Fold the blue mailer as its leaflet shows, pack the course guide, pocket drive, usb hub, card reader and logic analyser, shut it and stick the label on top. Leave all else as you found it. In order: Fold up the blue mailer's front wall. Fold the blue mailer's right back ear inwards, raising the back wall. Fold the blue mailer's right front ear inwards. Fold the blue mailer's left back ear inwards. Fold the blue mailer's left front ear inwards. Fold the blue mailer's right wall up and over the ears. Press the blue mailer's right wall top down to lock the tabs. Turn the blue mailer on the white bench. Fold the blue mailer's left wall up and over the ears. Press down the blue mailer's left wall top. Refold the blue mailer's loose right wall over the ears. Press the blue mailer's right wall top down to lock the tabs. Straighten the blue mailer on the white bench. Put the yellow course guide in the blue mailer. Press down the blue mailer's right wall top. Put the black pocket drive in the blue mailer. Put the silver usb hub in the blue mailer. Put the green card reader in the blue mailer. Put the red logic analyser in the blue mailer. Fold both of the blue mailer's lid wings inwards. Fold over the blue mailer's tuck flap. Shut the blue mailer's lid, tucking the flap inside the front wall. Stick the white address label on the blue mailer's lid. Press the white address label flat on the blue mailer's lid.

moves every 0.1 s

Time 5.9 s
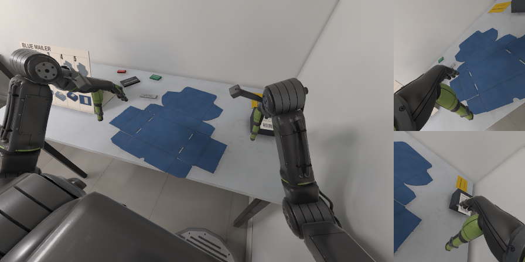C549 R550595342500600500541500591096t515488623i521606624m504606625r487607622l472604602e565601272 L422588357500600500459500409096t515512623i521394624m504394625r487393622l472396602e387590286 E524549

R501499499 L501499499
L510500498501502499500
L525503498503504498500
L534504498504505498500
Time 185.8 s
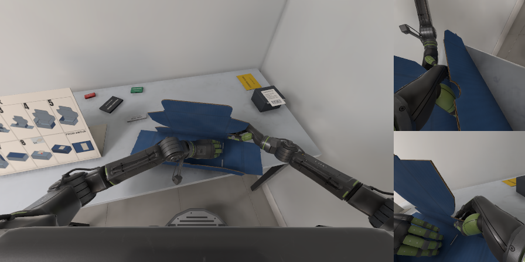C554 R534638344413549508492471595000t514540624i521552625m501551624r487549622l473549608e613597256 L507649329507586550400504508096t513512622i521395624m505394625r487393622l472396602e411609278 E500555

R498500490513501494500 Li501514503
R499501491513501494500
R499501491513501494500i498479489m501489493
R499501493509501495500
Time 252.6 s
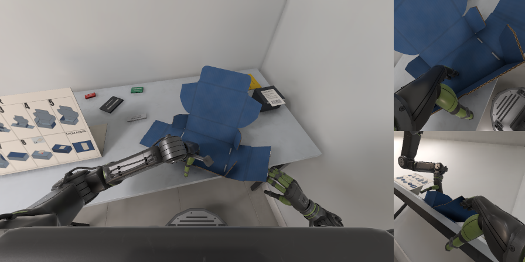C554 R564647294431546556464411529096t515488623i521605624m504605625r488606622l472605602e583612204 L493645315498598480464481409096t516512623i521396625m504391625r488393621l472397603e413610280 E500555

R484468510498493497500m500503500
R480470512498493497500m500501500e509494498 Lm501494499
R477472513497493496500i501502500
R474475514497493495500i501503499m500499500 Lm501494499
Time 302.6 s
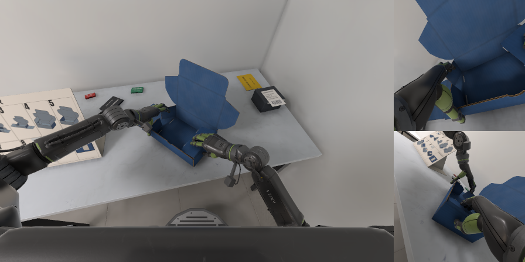C554 R505639323468592523426460554051t516544622i520609623m503610623r488607621l472603603e574624237 L455637357516598509456516412096t496512619i521376611m504374611r485374610l471382591e383582277 E500555

Ri500492503m500498502
Ri501493502m501496502
Ri502492503
Ri502493502
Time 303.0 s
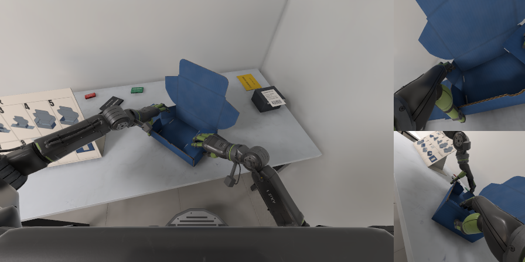C554 R505639323468592523426460555046t516543622i521602625m503606625r488607621l472603603e574624237 L455637357516598509456516412096t497511619i521376611m504374611r485374610l471382591e383582277 E500555

Ri503499500
Ri502503499
Ri500502499 L501499499500498499500
L500499499501496499500
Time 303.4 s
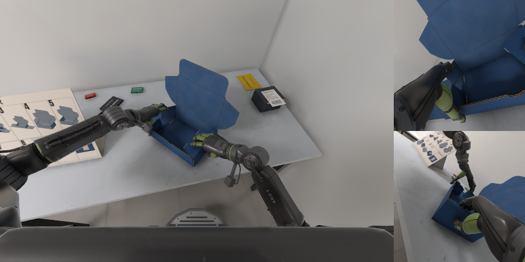C554 R505639323468592523426460555047t516544622i523605624m504606625r488607621l472603603e574624237 L455637357517598510458516411096t497511619i521376611m504374611r485375610l471382591e383583277 E500555

Ri497500500m501500500 L499499500501495499500t499498501
Ri496493502 L499499502500494500500t496495501
L500500502498495502500t494493500
L501501501496498503500t495493500
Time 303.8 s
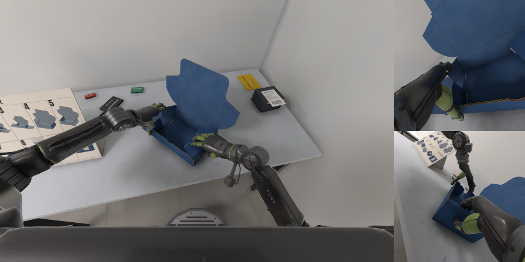C554 R505639323468592523426460554046t516544622i519603625m504606625r488607621l472603603e574624237 L455637358515598510464515408096t492506620i521376611m504374611r485375611l471382591e384584277 E500555

Ri500492502 L500501499496500503500
Ri502492502 L499502497496501503500t498497500r500502501
L498503495496500502500t496494499r500502501
L498503495495500502500
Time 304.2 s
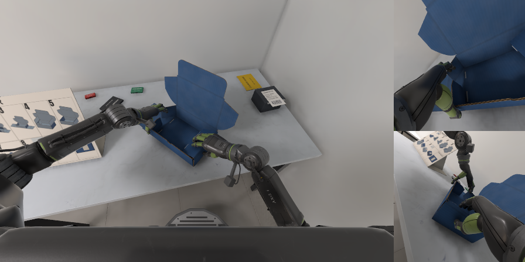C554 R505639323468592523426460555045t516543622i521599626m504606625r488607621l472603603e574624238 L453638357512599505464509407096t488499619i521376611m504374611r484373609l471382591e385583278 E500555

L499503495495500502500
L499502496496500502500t499499500
L500502497
hold
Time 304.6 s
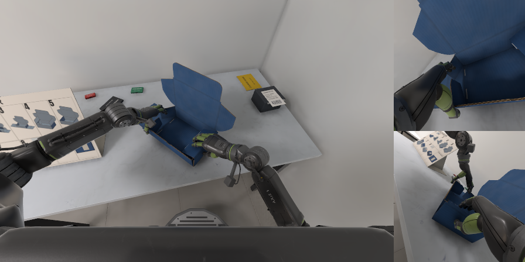C554 R505639323468592523426460555045t516543623i521599626m504606625r488607621l472603603e574624237 L453638356510599502464506407096t487498619i521376611m504374611r484373609l471382591e385583279 E500555

hold
R499500500499500498500t499490502i500502500m500495500r500494500l500496502
R498501501498500497500
R497502501497500496500m500495500r500494500l500495502
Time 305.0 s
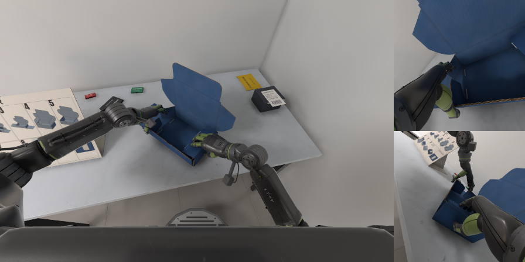C554 R505639324471593522425464555052t515535624i521602625m504602625r488601621l473597606e573625239 L453638356510599502464506407096t486498619i521376611m504374611r484373609l471382591e385583279 E500555

R498502501497500496500t500494501i500502500m500495500r499494500l500495502
R499502501496500495500t500503498i500498500m500498500r499497500l499502499
R499502501496500494500r500499500
R499502501496500495500i500498501
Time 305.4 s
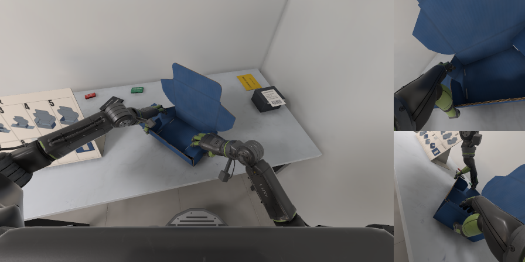C554 R504640324478596517423472557049t515537623i521601625m504600625r487598621l473595607e571625243 L453638356510599502464506407096t487498619i521376611m504374611r484373609l471382591e385583279 E500555

R499502501496500495500
R500502500497500496500
R500502500498500497500e500501508
Le499497503
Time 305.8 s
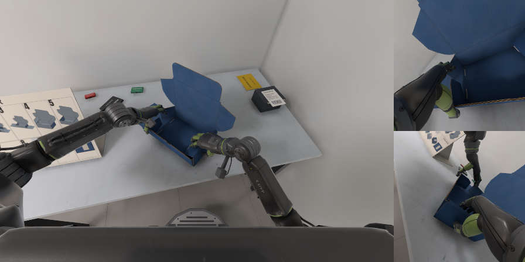C554 R504641325483598513422479558048t515537622i521601626m504600625r488598621l473595607e569625246 L453638356510599502464506407096t487498619i521376611m504374611r484373609l471382591e385583279 E500555

R501500499499500499500
hold
hold
hold
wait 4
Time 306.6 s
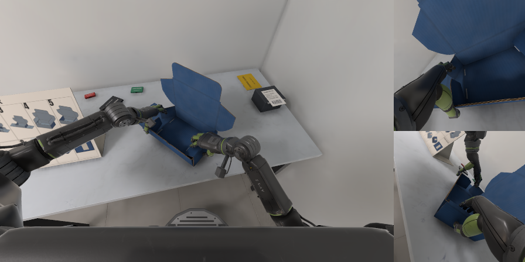C554 R504641324483598512421479558048t515537622i521600626m504600625r488598621l472596607e569625247 L453638356510599502464505407096t487498619i521376611m504374611r484373609l471382591e384582280 E500555

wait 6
Ri501506498m500493500r500492500l500495502
Ri501502499m499483500r499483501l496495502
Rm499487502r497486502l497484505
Rm498489502r495484500l498484504
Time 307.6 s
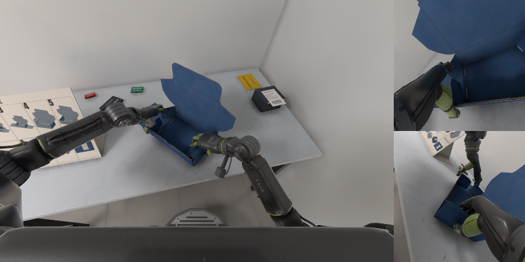C554 R504641324483598512421479558043t515536623i521600626m504589626r486586623l470586610e569625247 L453638356510599502464505407096t487498619i521376611m504374611r484373609l471382591e384582280 E500555

Rm497490502r497483498l499484503
Rm497488501r498483497l498489501
Rt501502500m500487500r501484497l498493500
Rm502486498r503487497l497493500
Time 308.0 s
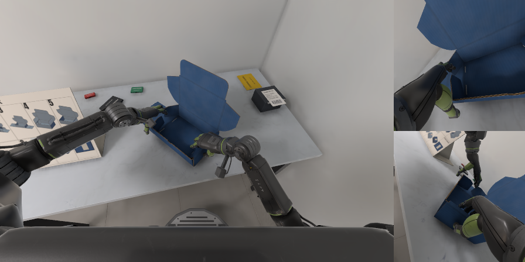C554 R504641324483598512421479558037t515535623i521598627m501576628r482571621l468569613e569625247 L453638355510599501464505407096t487498619i521376611m504374611r485375611l471382591e384582279 E500555

Rt500504499m504485496r503492498l500494499
hold
hold
Ri500501500m500488497r501496499l504496499
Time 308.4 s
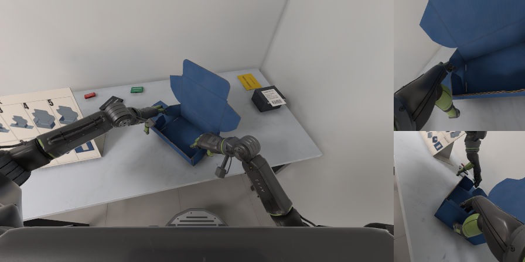C554 R504641324484598512421480558031t516536623i521598627m504565626r484564619l468563612e569625247 L453638355510599501464504407096t487498619i521376611m504374611r485375611l471382591e384582280 E500555

Rr501493498l504495498
Rr501493497
Rt500504499m500493498r501494497l502496498
Rt500505498r501494498l502496498
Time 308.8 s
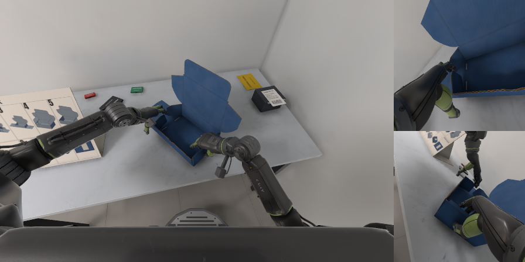C554 R504641324483598512421480558030t516535623i521599626m504560626r485558617l472557610e569625247 L453638355510599501464504407096t487498619i521376611m504374611r485375611l471382591e384582280 E500555

Rt500506498m500495498r501493498l502496498
hold
hold
Rm500495498l501497498
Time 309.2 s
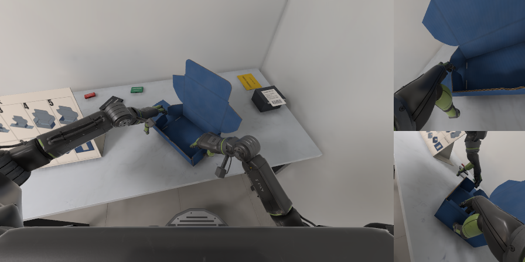C554 R504641324483598512421480558030t516534623i521599626m503559626r485556617l473555608e569625247 L453638356510599501464504407096t487497619i521376611m504374611r485375611l471382591e384582280 E500555

Ri500504499m502485492r504487492l505489495
Ri501489502l505489495
Rt499508498i502482503m501488493
Rt499511497i502482502m499492495r502493496l502495497
